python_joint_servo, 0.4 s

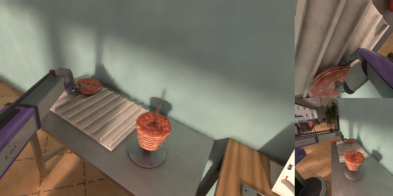R joints -49 86 244 0 -49 -125, 638 633 64, 86 25 -44, -50 42 -76, 57, tips 15 14 122, 21 80 123, 4 91 123, -8 31 78, -18 32 70. Torso joints 581. Base. Camera 232 -296 725, 63 54 -56, 72 -67 17
arm.servo_j([-0.861, 1.493, 0.244, 0.001, -0.854, -2.184])
arm.gripper.move(0.057)
arm.move_thumb(0.015, 0.014, 0.122)
arm.move_index(0.021, 0.080, 0.123)
arm.move_middle(0.004, 0.091, 0.123)
arm.move_ring(-0.008, 0.031, 0.078)
arm.move_little(-0.018, 0.032, 0.070)
torso.move(0.581)
base.move(0.000, 0.000, 0.000)

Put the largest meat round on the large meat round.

arm.servo_j([-0.862, 1.424, 0.246, -0.147, -0.607, -2.134])
arm.move_thumb(0.014, 0.013, 0.123)
arm.move_little(-0.018, 0.033, 0.070)
